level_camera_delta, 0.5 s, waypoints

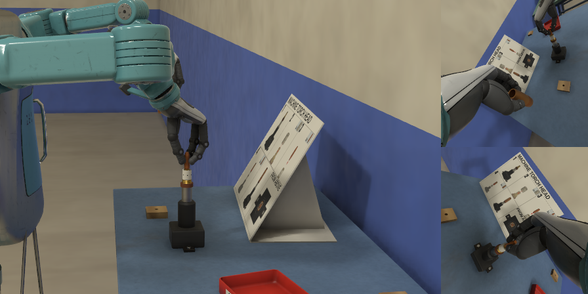R -65 355 1501, 0 100 -1, 84 0 55, 2, tips 16 37 123, 24 54 125, 6 55 125. L -139 265 1832, 1 100 1, -87 0 49, 18, tips 16 -30 124, 25 -64 125, 7 -63 124. Base. Camera 545, 0 22 98, 100 -2 0

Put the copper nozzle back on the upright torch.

R502501499501621499498t501510497i498492497m499494497 L501500500500500500485t504471488i497514496m499513494 B500500500
